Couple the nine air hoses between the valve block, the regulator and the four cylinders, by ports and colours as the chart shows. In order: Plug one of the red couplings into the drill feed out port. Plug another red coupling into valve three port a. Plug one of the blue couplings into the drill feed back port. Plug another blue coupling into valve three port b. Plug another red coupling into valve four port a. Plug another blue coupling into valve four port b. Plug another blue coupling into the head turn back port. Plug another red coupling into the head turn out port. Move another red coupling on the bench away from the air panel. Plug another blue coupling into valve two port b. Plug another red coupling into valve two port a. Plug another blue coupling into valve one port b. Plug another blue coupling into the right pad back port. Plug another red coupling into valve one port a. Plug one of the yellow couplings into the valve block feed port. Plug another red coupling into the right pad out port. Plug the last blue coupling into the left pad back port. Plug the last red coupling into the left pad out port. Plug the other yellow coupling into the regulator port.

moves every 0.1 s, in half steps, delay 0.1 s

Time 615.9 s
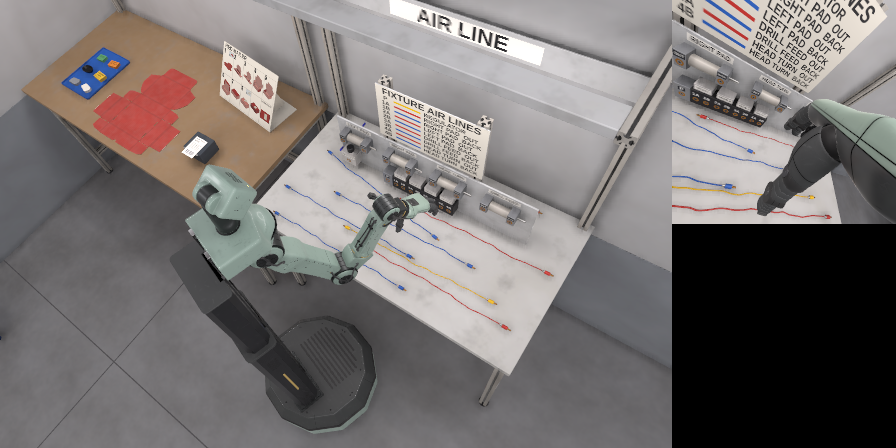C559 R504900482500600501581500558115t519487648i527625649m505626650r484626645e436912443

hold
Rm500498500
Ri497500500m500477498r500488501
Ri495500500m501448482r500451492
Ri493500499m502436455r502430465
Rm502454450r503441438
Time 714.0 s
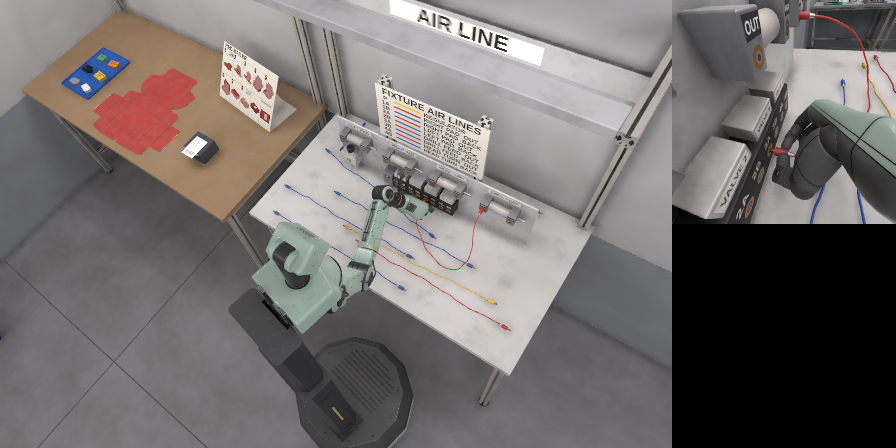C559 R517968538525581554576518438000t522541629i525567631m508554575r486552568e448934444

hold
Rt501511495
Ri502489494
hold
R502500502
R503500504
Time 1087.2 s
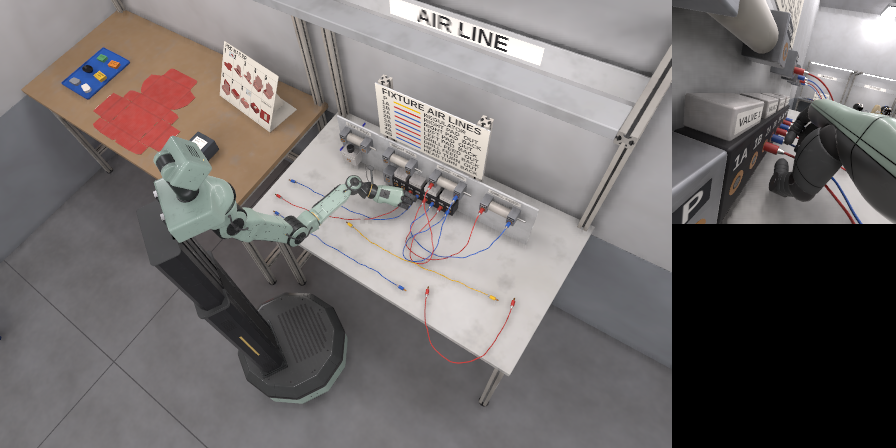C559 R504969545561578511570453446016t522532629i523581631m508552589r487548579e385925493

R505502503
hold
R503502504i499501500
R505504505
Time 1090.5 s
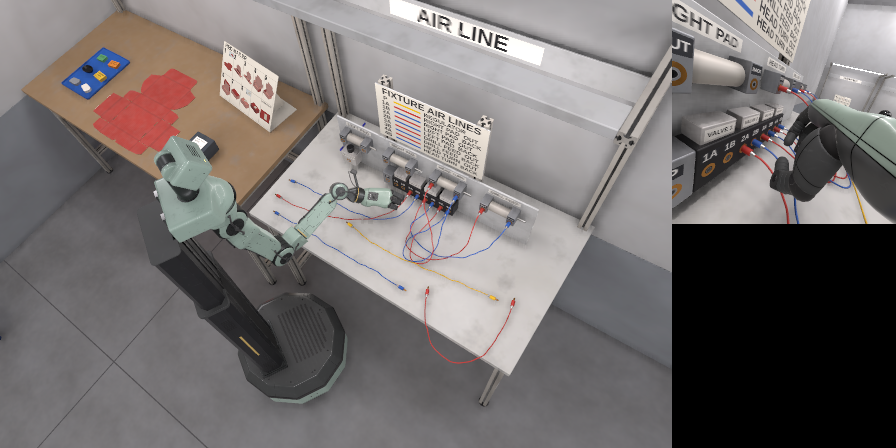C559 R486953537551583522583458463012t522534629i523578630m508552590r487548580e366935473

R424454497499478508500
R423462501497478509500
R421472503497478509500
R417482502499476508500
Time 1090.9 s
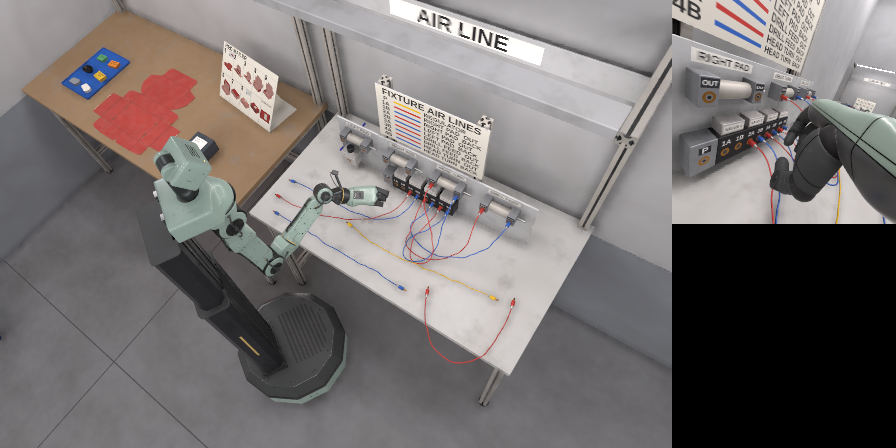C559 R468943536542586529590463479012t522534629i523578631m508552590r487548580e357936465

R413492501500474510500
R411500501498476511500
R412502505498476511500
R414504507498476511500
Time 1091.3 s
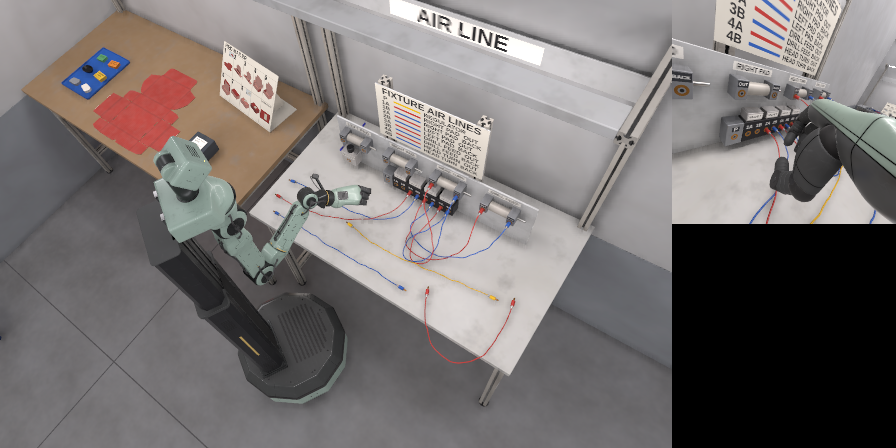C559 R448941537531589535595469497012t522534629i523578631m508552590r487548580e347936456

R414506507500476510500
R414508507500478510500
R412510507498478511500
R428510508499480508500
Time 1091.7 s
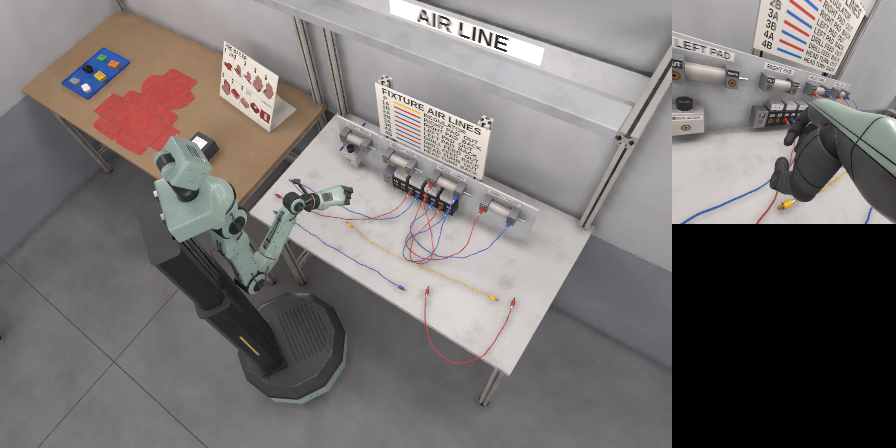C559 R428942539518591538596475514012t522534629i523578631m508552590r487548580e341935446

R463508506
hold
hold
R502502500498500502500
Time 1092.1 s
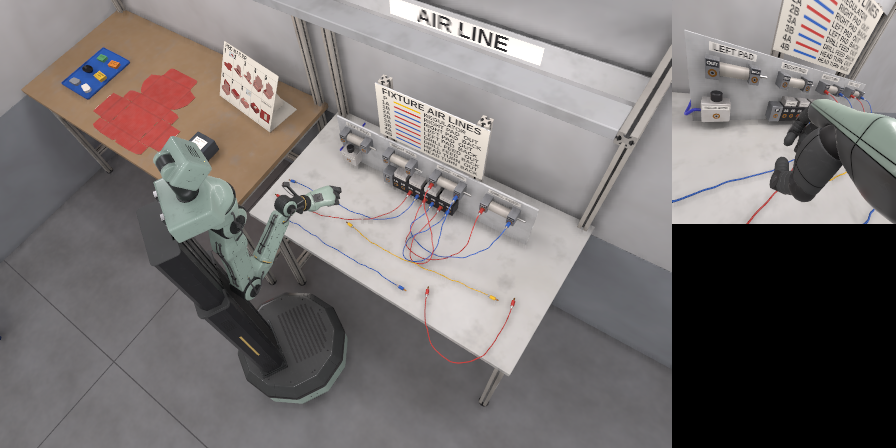C559 R421943540514591539595477520012t522534629i523578631m508552590r487548580e339934444

hold
hold
R498500502
R498500502500498500500 B500500498
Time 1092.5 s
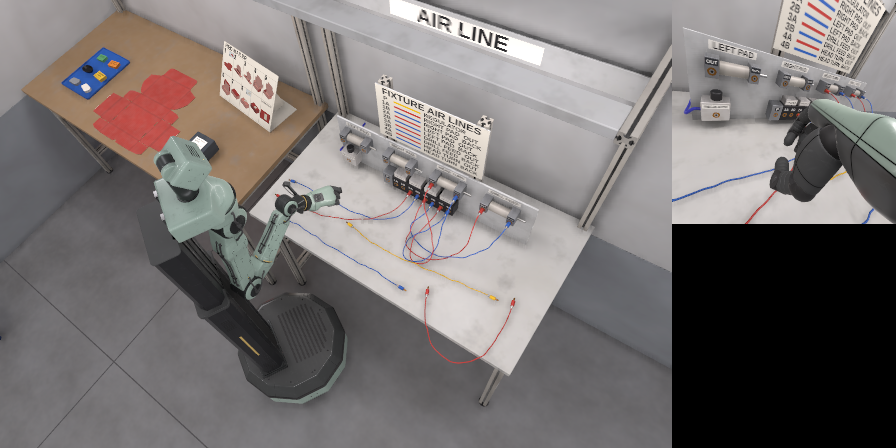C559 R421943540513591539595478520012t522534629i523578631m508552590r487548580e340935444

R498500502 B500500496
R496500503 B500500494
R492500503 B501500492
R491500506500498500500 B501500490
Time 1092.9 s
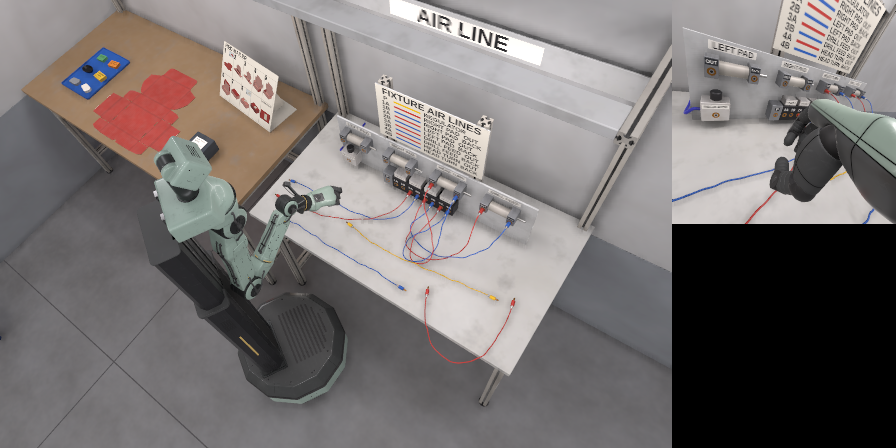C559 R421943539513591539595478520012t522534629i523578631m508552590r487548580e340935444

R491502508500496500500 B501500488
R490500510500496500500 B501500487
R484500513500496500500 B501500485
R482500515500494500500 B501500483
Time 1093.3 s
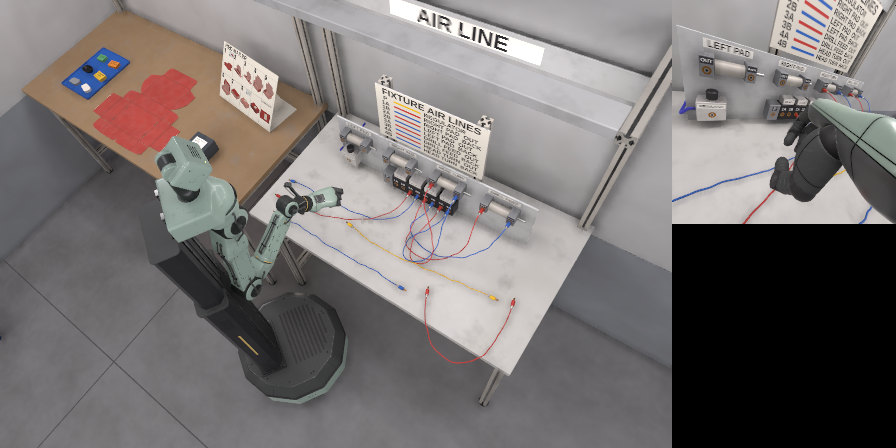C559 R422943538514591539596478519012t522534629i523578631m508552590r487548580e341935443

R480500516500494500500 B501500482
R479500518500494502500 B501500481
R477500520500492502500 B501500480
R475500522502492500500 B501500478
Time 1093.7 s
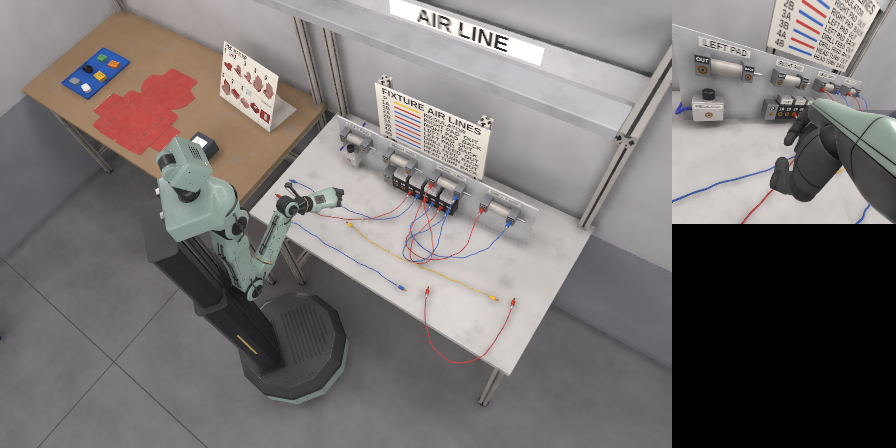C559 R423943537514591538596478517012t522534629i523578631m508552590r487548580e342935442

R473500523502492500500 B501500477
R472500523500492500500 B502500477
R472500525500490500500 B502500477
R472500527500490502500 B502500477
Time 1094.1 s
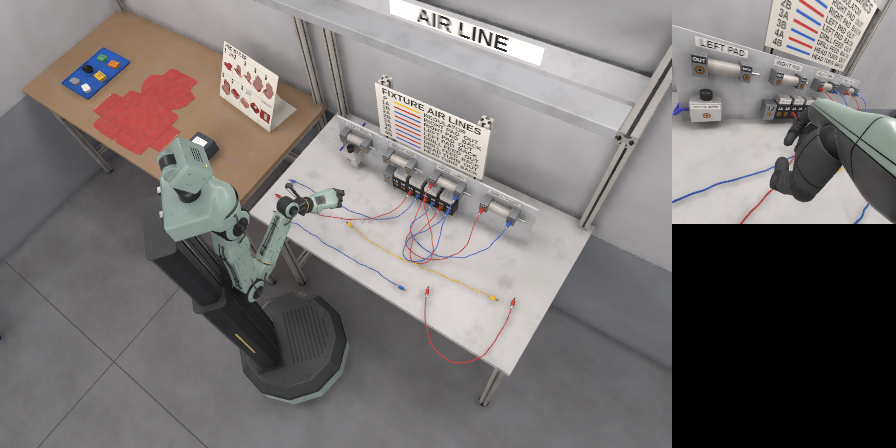C559 R424943536515591538596477516012t522534629i523578631m508552590r487548580e343935441

R470500527500490502500 B501500477
R468500528500490500500 B501500477
R470500525500490500500 B502500477
R472498525500490500500 B502500477
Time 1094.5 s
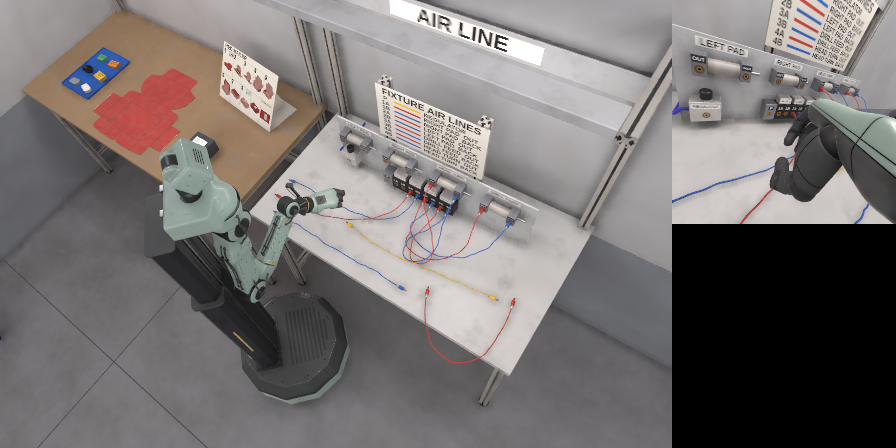C559 R424943537515591538596477517012t522534629i523578631m508552590r487548580e345935440

R472500527500492502500 B501500478
R472500527502492502500 B501500480
R472498525502490500500 B501500481
R472500523500490500500 B501500482
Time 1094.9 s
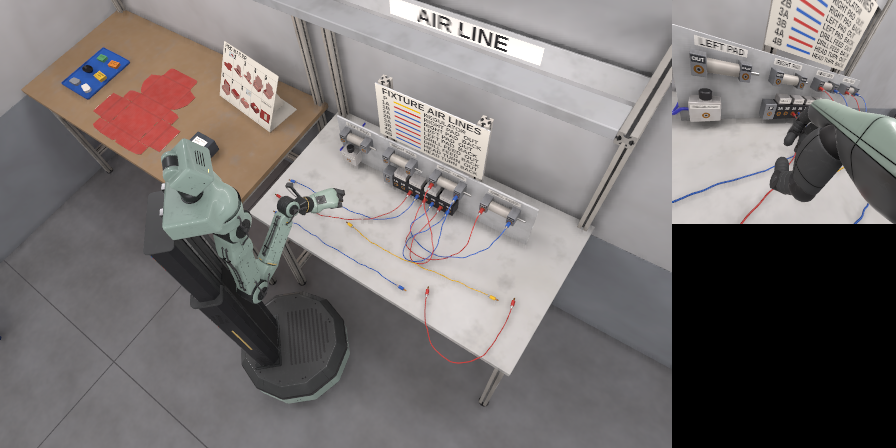C559 R424943537515591539596478517012t522534629i523578631m508552590r487548580e346935439

R475500522500492500500 B501500483
R477500522500492500500 B501500485
R479500520500494502500 B501500487
R481500518500494502500 B501500488
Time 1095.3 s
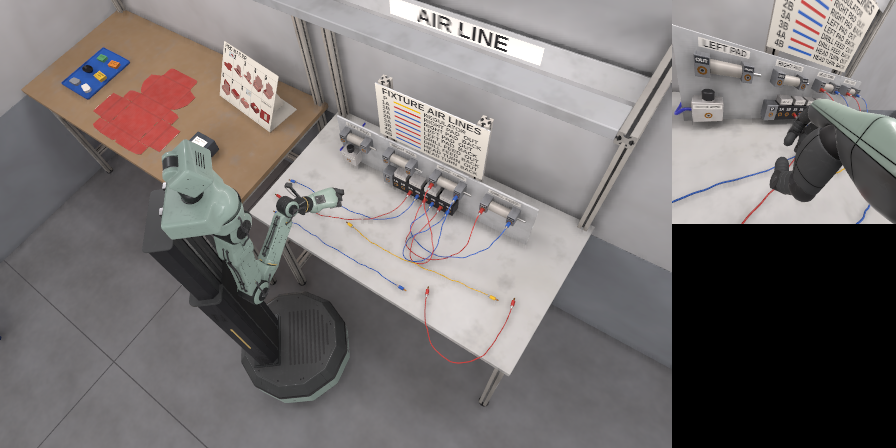C559 R423943538514591539596477518012t522534629i523578631m508552590r487548580e348935439

R482500515500494500500 B501500490
R486500513500494500500 B501500492
R488500510 B500500495
R491500508500498500500 B500500497
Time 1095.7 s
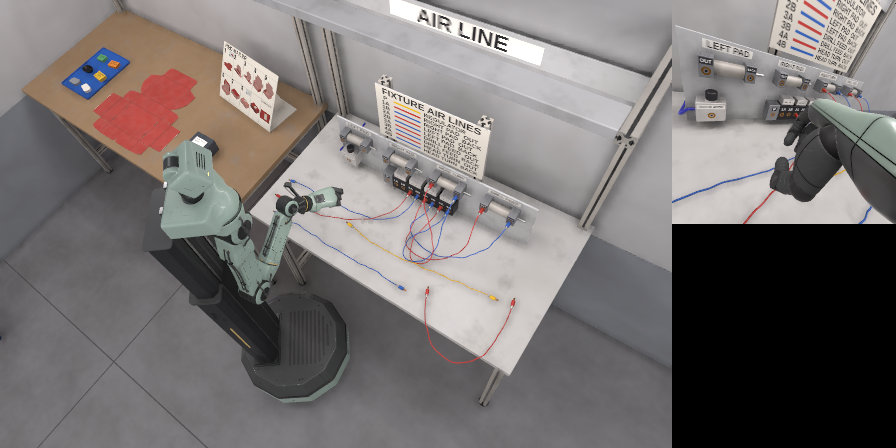C559 R422943538514591539596478519012t522534629i523578631m508552590r487548580e348935439

R493500507500498500500
R495500505
R496500503500498500500
R496500503
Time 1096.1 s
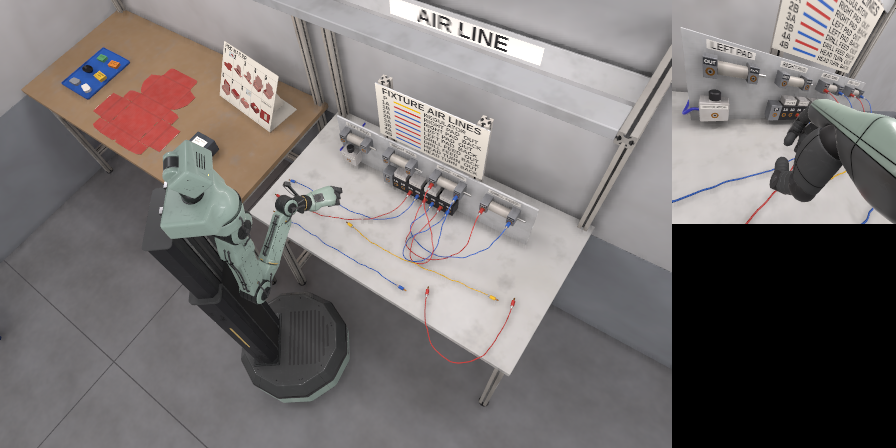C559 R421943539513591539595478520012t522534629i523578631m508552590r487548580e349935439

hold
hold
hold
R489500504500496502500
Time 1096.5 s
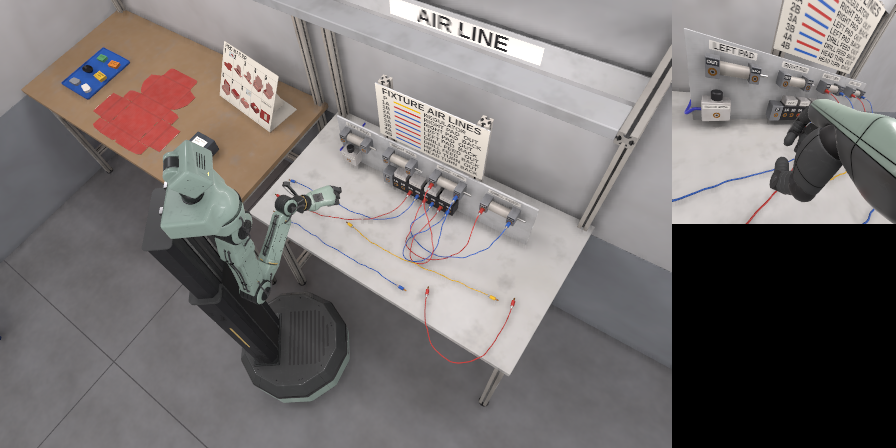C559 R420943540513591539595477520012t522534629i523578631m508552590r487548580e349935439

R475502508500492502500
R459504511498490502500
R446506515499486504500
R434510519499480508500
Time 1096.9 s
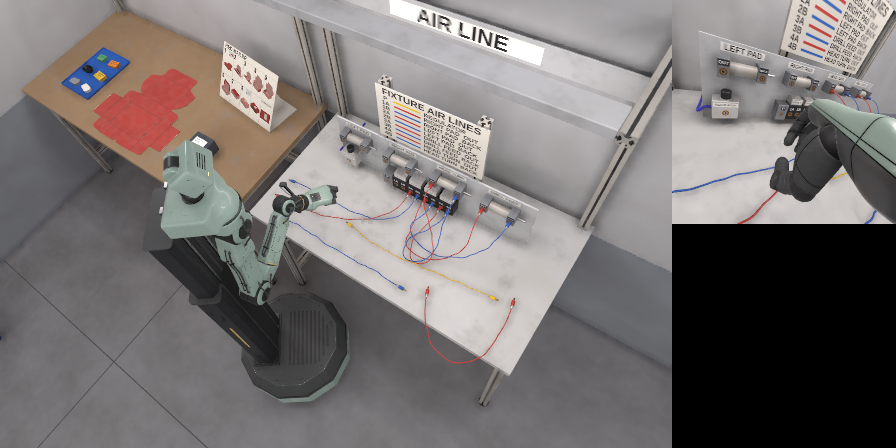C559 R413944542509592539594479526012t522534629i523578631m508552590r487548580e349935436

R428516520499478508500
R424520517499476508500
R423524515500476510500
R425524515500476510500
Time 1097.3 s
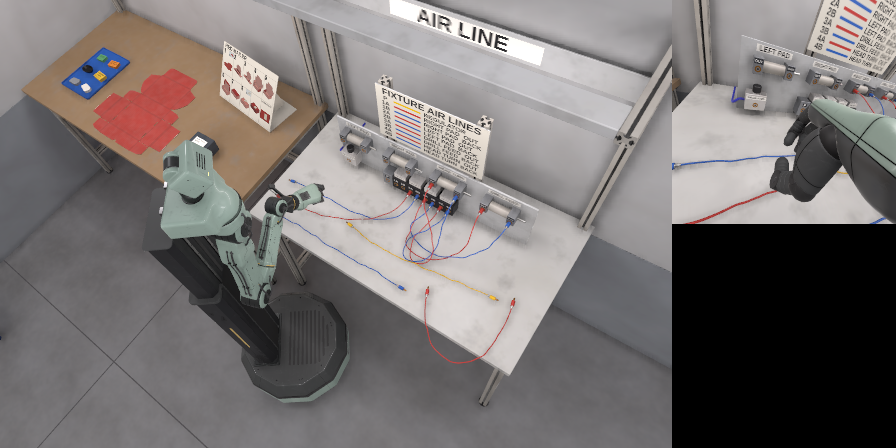C559 R397948546498592539589485542012t522534629i523578631m508552590r487548580e350934431

R425528513498474511500
R426532509498474511500
R428536506500474510500
R431542502500474510500
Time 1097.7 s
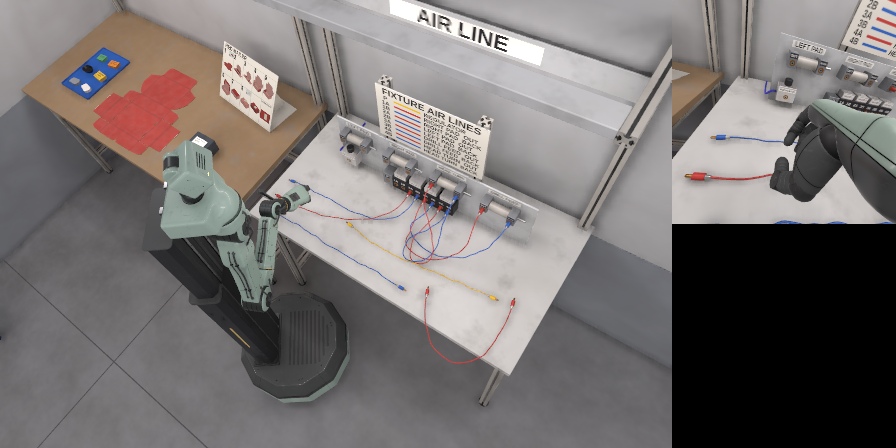C559 R380954549485592536581491558012t522534629i523578631m508552590r487548580e352933427

R433546499500474510500
R437550499500476510500
R443554498499478508500
R451552496499480508500
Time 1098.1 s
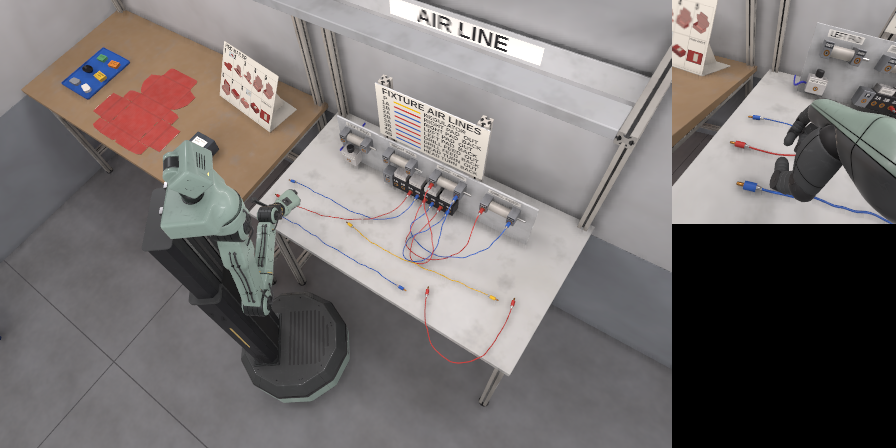C559 R365965549473591531569496572012t522534629i523578631m508552590r487548580e353932422

R457546495499482508500
R467536496499486506500
R479526496499492504500
R489514498500496502500
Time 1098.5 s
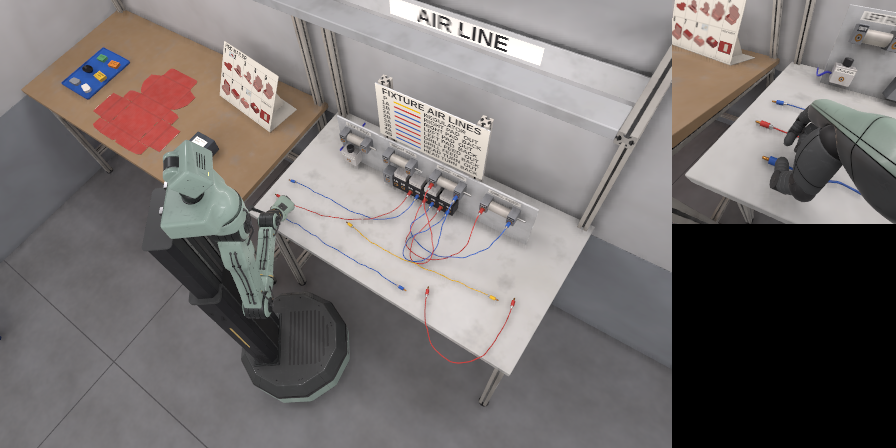C559 R356974548465590526560500580012t522534629i523578631m508552590r487548580e354931421

R496504501500498502500
hold
hold
R502504500
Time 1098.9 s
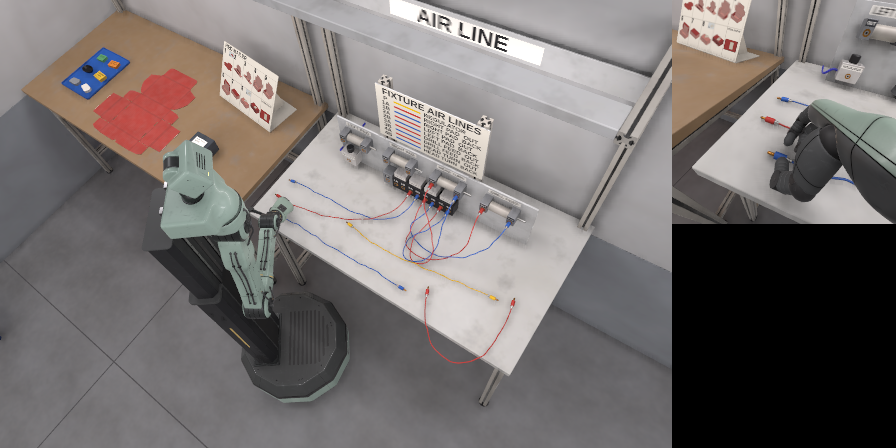C559 R355975548464590526559500581012t522534629i523578631m508552590r487548580e354931421

R502506500
R500510500
R500512500500502500500
R502512500
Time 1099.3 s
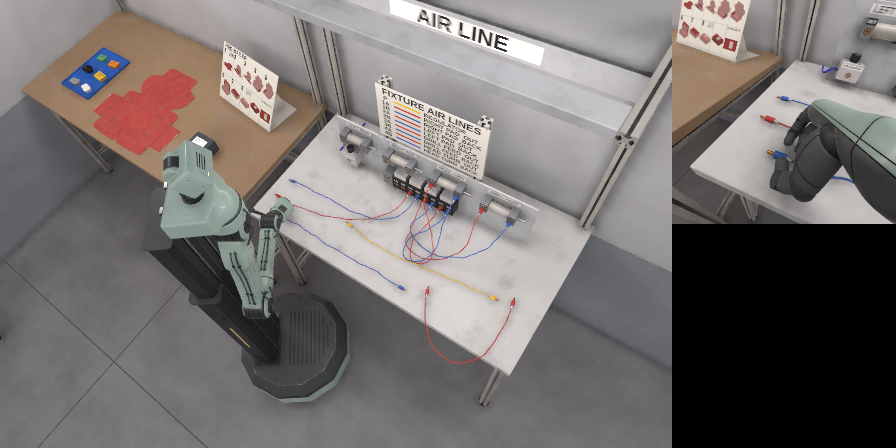C559 R355977548464590526559500581012t522534629i523578631m508552590r487548580e354931420

R502512500
R500510500
R500508500500502500500
hold
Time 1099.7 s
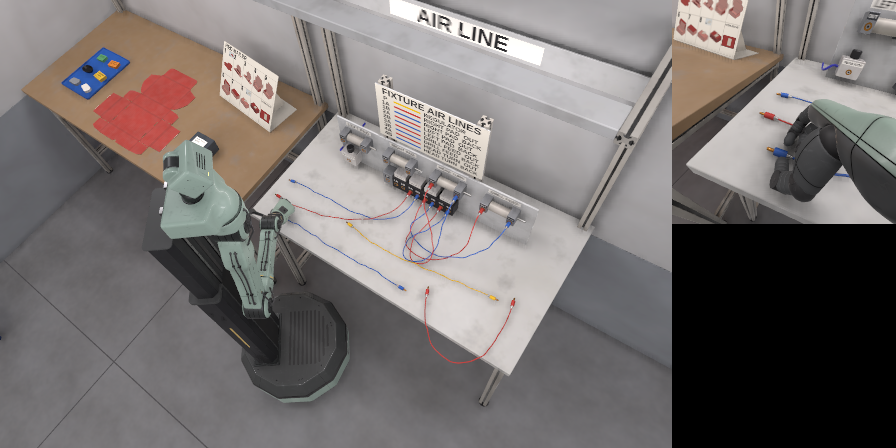C559 R355979548464590526560500580012t522534629i523578631m508552590r487548580e354931420

hold
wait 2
R500504500
hold
R500504500
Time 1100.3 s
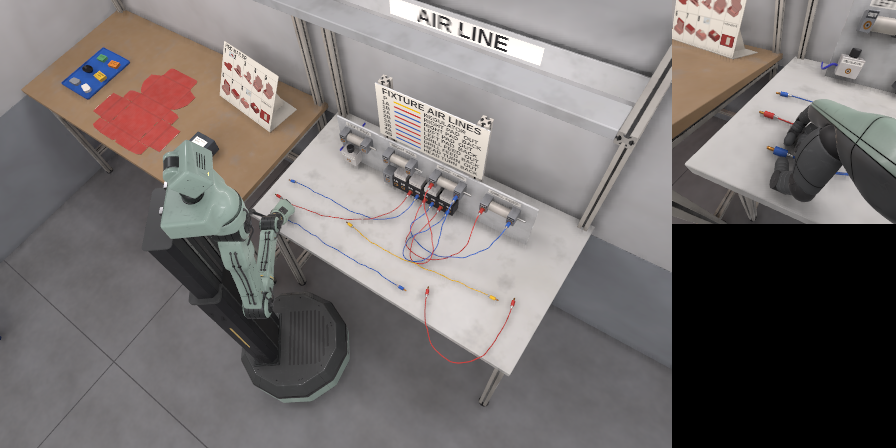C559 R355980547464590526560500580012t522534629i523578631m508552590r487548580e354931420

R500504500
hold
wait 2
R500504500
Rt499500500
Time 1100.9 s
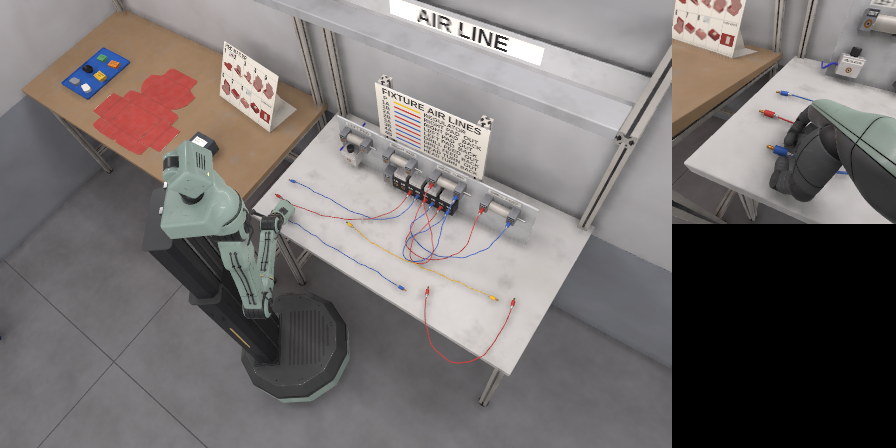C559 R355980547464590527560500580011t523535628i523578630m508552590r487548580e354931420

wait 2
R500502500t499503500i500497500
Rt500505500i501495500
hold
Ri501495500
Ri500495500
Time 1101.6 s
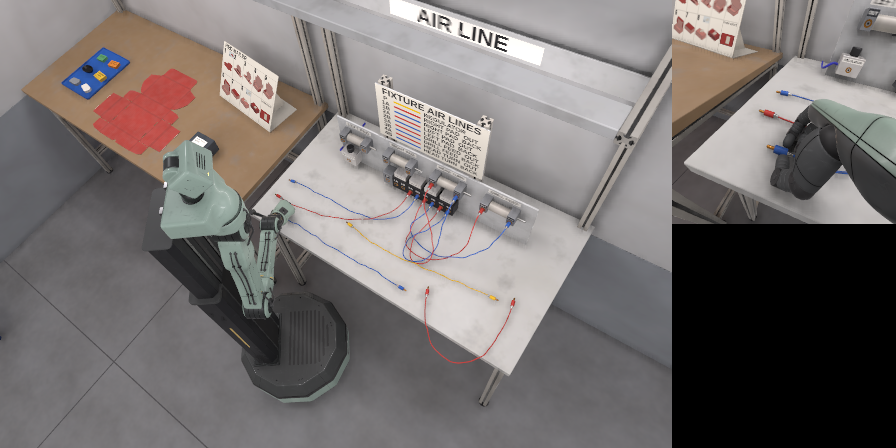C559 R355981547464590526560500580005t523539628i524573630m508552590r487548580e354931420

Ri500495500
Rt499502500i500495500
R500504500t499499500i500499500
R500504500t500502499i501498498m500500497r500500497
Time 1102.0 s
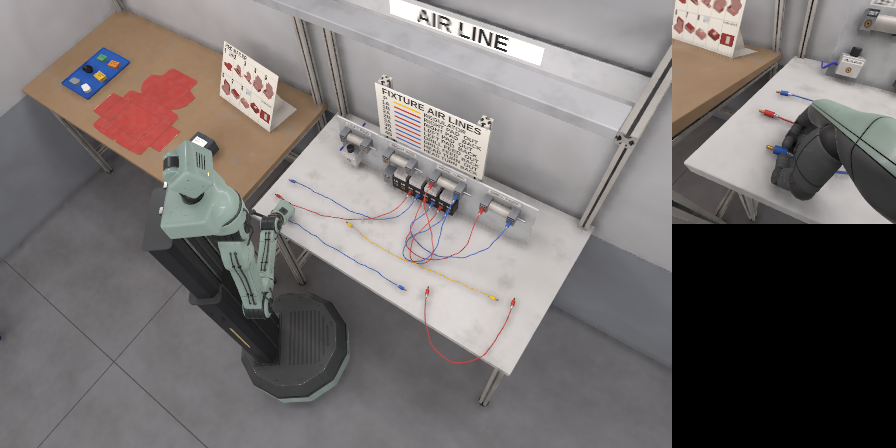C559 R355980548464590527560500580002t523540628i524568631m508552590r487548580e354931420

R500502500m500499496r500500496
Rt500504499i501497499
Rm500500496r500500496
R500502500i500497499m500500496
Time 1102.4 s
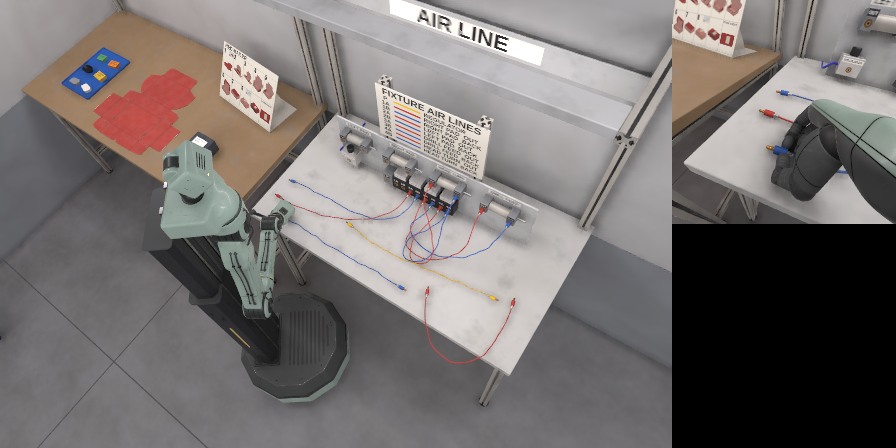C559 R355981547464590526560500580001t523540628i525568630m508551586r487548576e354931420

Rm500500496r500500497
Ri500496499m500500496r500501497
Rr500501497
hold
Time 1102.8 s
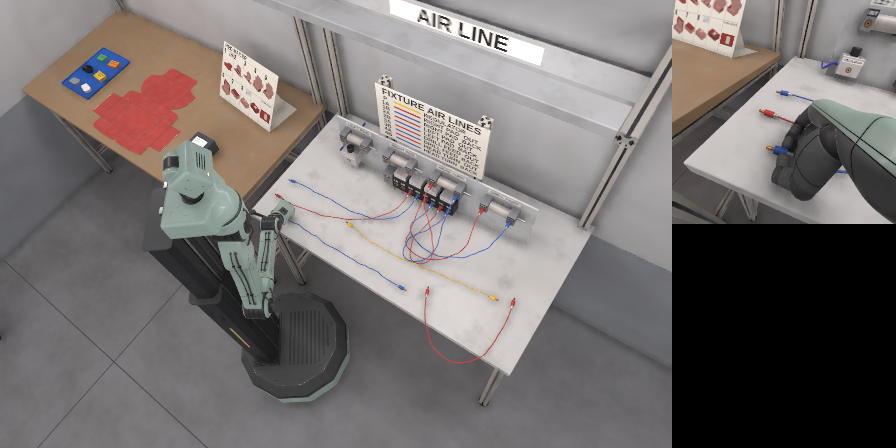C559 R355981547464590527560500580001t523540628i525568630m508552580r487549572e354931420

R500500500t500506498i501494497m500501499r500501499
R500496500t501510496i502491495r500501499
R500490500m500501498r500501498
R500486500t501506498i501495497m500501498r500501498
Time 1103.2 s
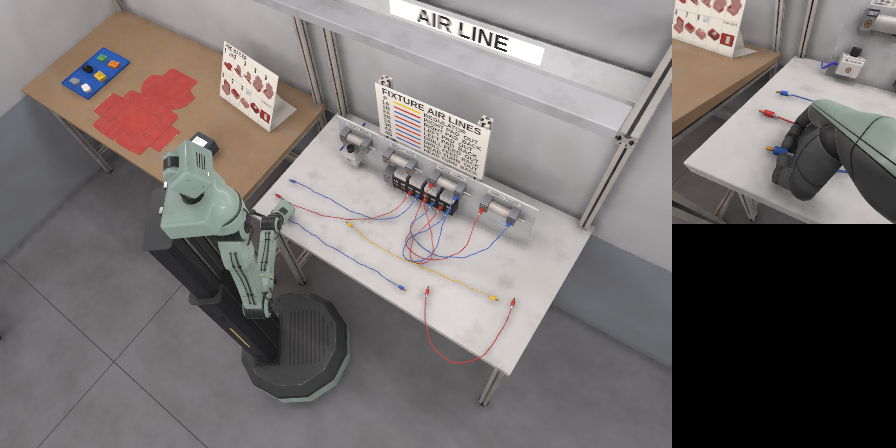C559 R355980547464590527560500580000t523541628i525567630m508553579r487550570e354931420

R500486500t501504499i501496498m500501497r500501498
R500484500
R500484502t501504498
R500484500i500495498
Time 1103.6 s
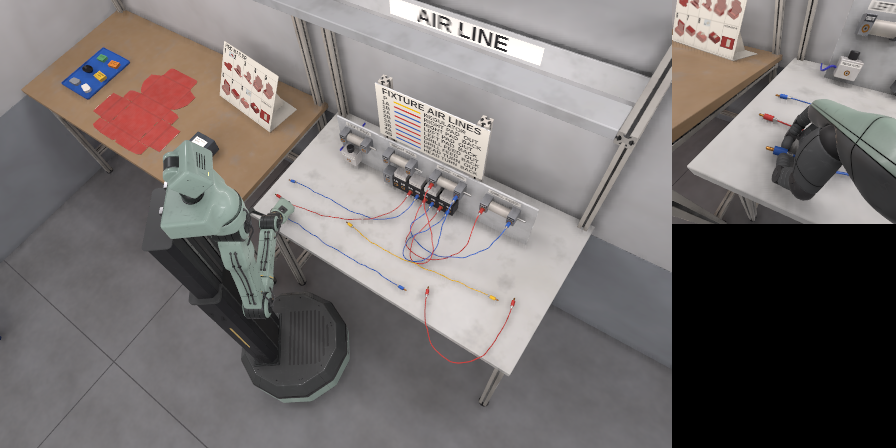C559 R355976547464590527560500580001t523541628i525568631m508554576r487551568e354931420

R500488500
hold
hold
hold
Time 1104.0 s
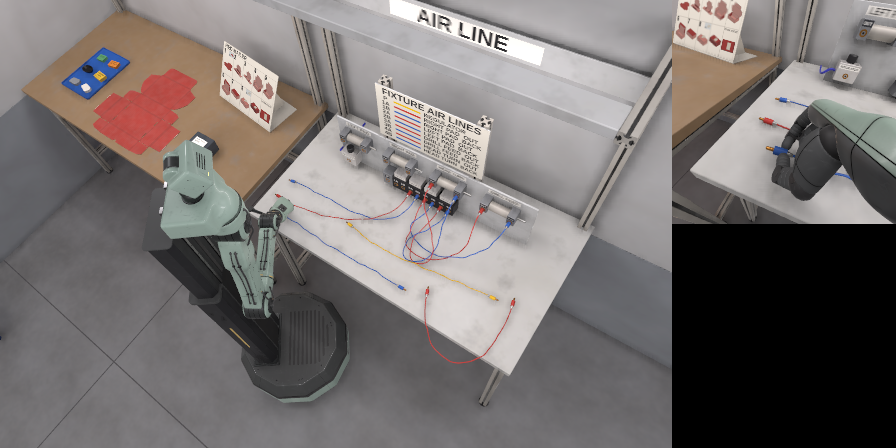C559 R355975548464590527560500580001t523541628i524568631m508554576r487551568e354931421

R507490503
R515478506500498502500
R524468508499498506500
R532458509499500506500
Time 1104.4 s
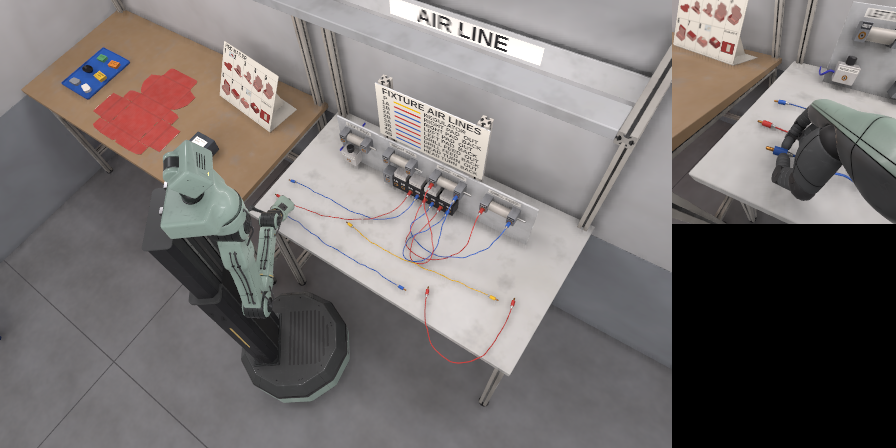C559 R357971548463589526560501580001t523541628i524568631m508554576r487551568e351932423

R541448511499500506500
R547444512497498509500
R550442510498498511500
R552442507497498509500t501506498i501494497
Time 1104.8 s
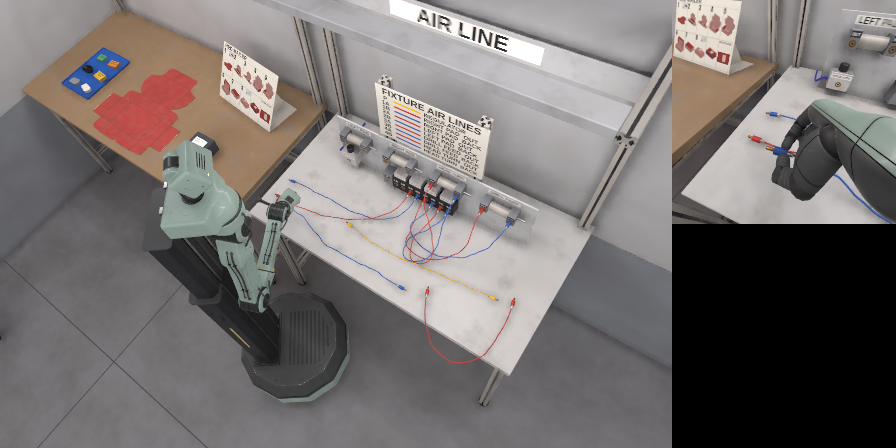C559 R366960550457587525559506581001t523541628i524568631m508554576r487551568e349934433

R554446507497500509500t501507497i501493496
R556446505497502509500t501508497
R555448501499504506500t502509496i502491495
R555448499503508504500t502510495
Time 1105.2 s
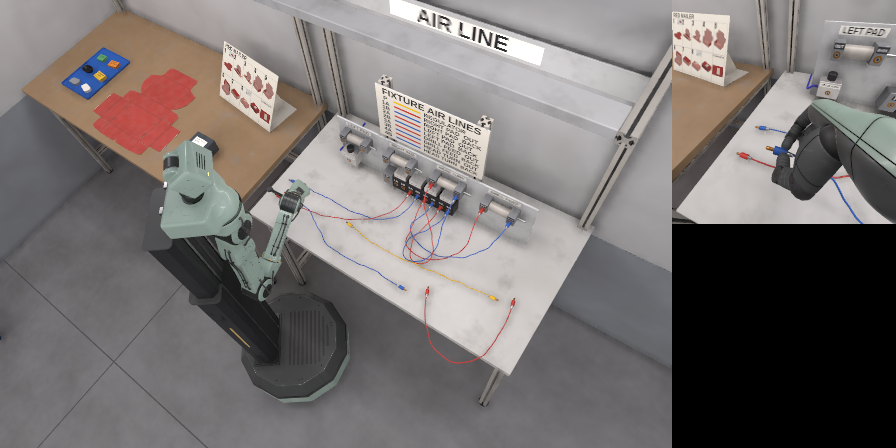C559 R378947551451584525559510580001t523541628i525567631m508554576r487551568e352936446

R556448496502510502500t501511495i502490494
R558450494502508502500t501512495i502489494
R557450492502508502500
R557450492502508502500
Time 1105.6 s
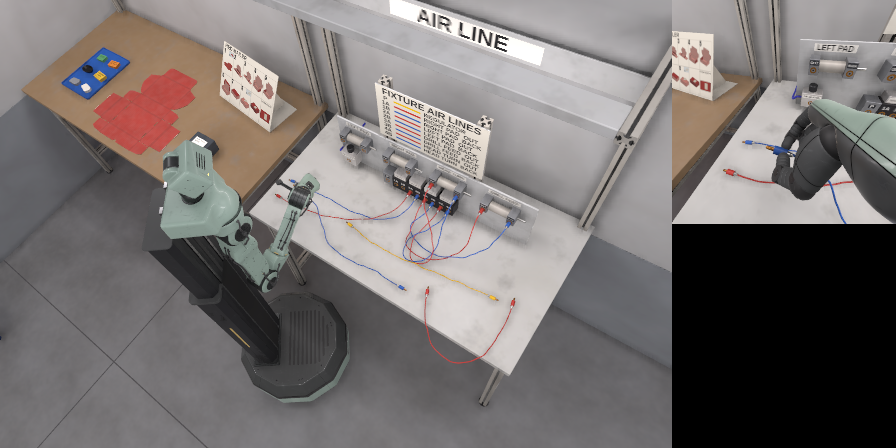C559 R391936550452582530564509576000t523541628i525567630m508554576r487551568e358936454

R559452490502508502500
R561454488503508504500t501510496i501490495
R562456485503508504500t501509497i501491496
R564460485502510502500t502510496i502490495
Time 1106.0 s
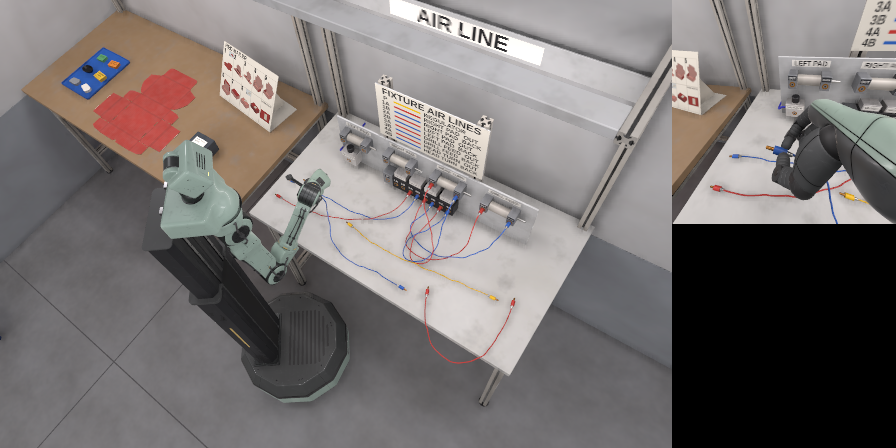C559 R404925548452580536569509572000t523541628i525567631m508554576r487551568e367935462

R564462485502510502500t501506497i501494497
R564464483503510504500t501505497i501495497
R566472481503510504500t501505498
R567478478504512501500
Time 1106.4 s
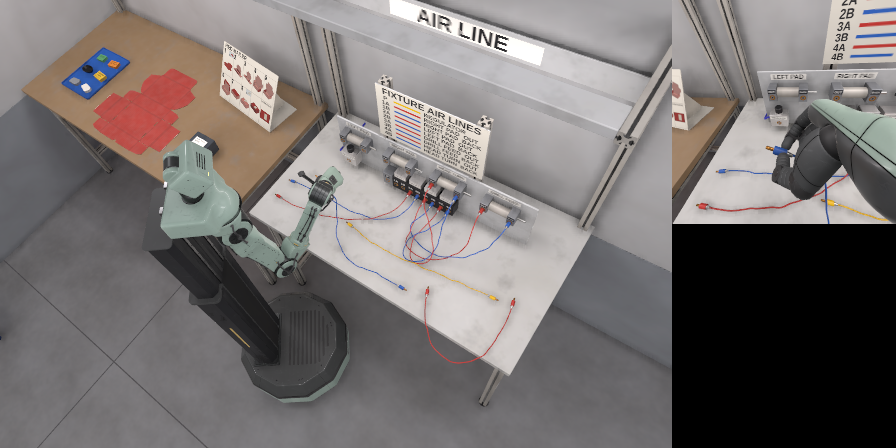C559 R419916544453578541574509567001t523541628i525567631m508554576r487551568e378933466

R565482475504522497500
R562486469501530494500t501506497i501494497
R561486465501534494500t501508497i501493497
R563488465503534493500t501509496i501492496
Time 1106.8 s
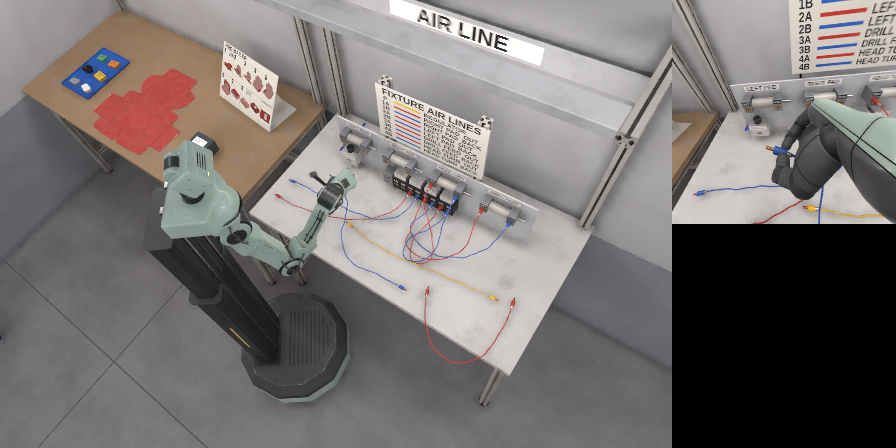C559 R434913538463578550585506553001t523541629i525567631m508554576r487551568e381933465

R563490465503534491500t502510496i502491495
R563492463501534492500t502511495i502490494
R561492465501534492500t502512494i503489493
R559492467503534491500i502489494
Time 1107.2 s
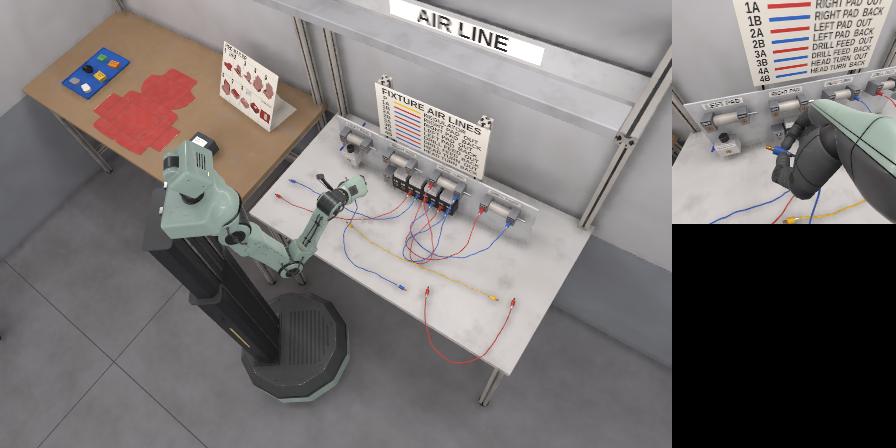C559 R449911530481578559596501529000t523542629i525567631m508554576r487551568e381933463

R554494472503534491500
R549496477501536494500
R540500487501536494500
R534502496500534490500
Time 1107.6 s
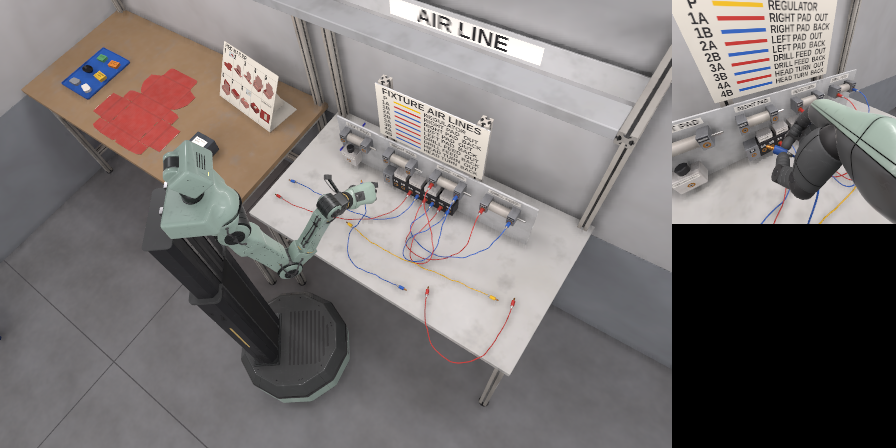C559 R462909525501578563600496504000t523542628i525567631m508554576r487551568e379933463

R527512505496532487500
R525524514491532483500
R526540520491530483500
R526556522491528483500
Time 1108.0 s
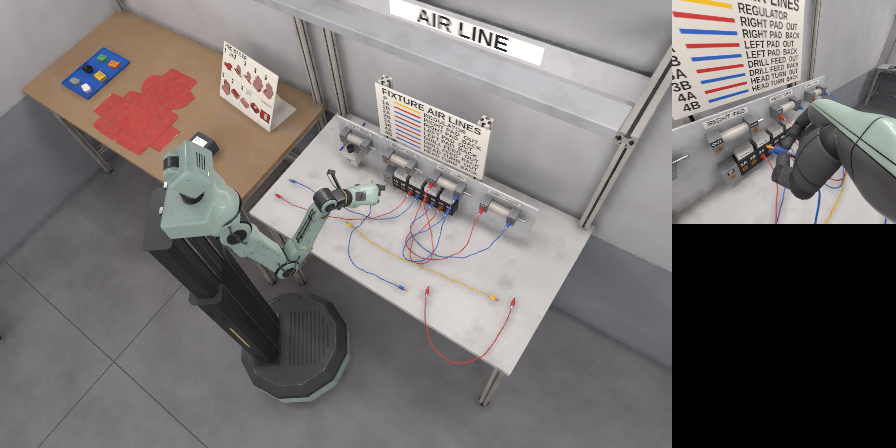C559 R469913526523579557597486480000t523542628i525567631m508554576r487551568e373934464

R524564524489528482500
R523568527489526484500
R521570529491526483500
R519572529491526483500
